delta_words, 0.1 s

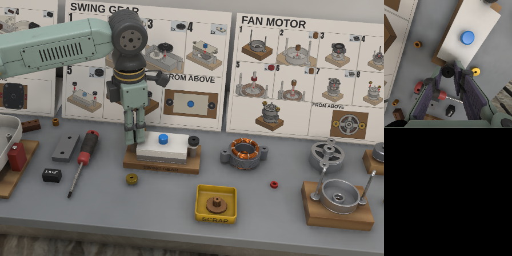R -107 607 742, 0 100 0, 39 0 -92, 24. Camera 686, 3 62 78, 100 -5 0

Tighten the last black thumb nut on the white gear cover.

R right 1 down 1 cw 31 close 9
